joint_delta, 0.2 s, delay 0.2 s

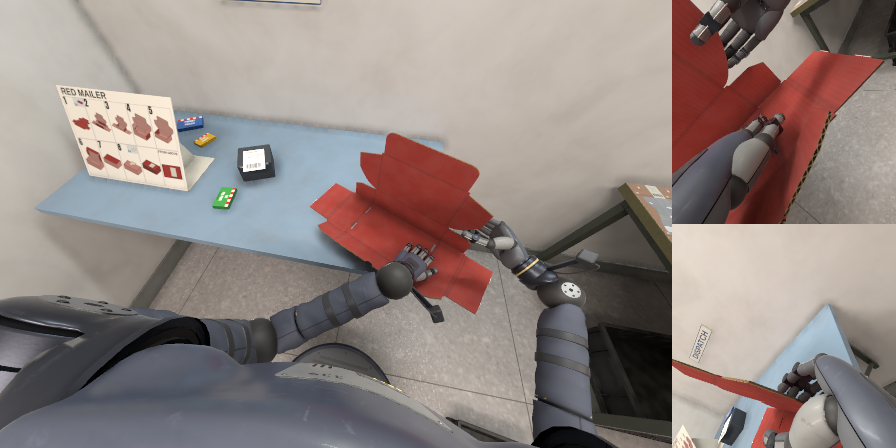R joints -2 22 12 98 104 -56 18, 508 -225 944, 12 99 3, 99 -11 -10, 44, tips 15 17 124, 21 76 126, 4 77 125, -13 78 121, -27 79 109. L joints 11 -3 -54 101 -11 -73 22, 406 -121 782, 9 2 -100, -84 54 -7, 30, tips 55 -104 74, 27 -143 96, 4 -153 102, -18 -145 97, -40 -123 85. Torso joints 705. Base. Camera 118 18 1406, 56 14 -82, 24 -97 0

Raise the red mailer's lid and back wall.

R467465520520517490391499t500500500i500499500m500500500r501498501l500500500 L510491506476524474487485t500500500i500500500m505519516r500500500l500500500 B500500500
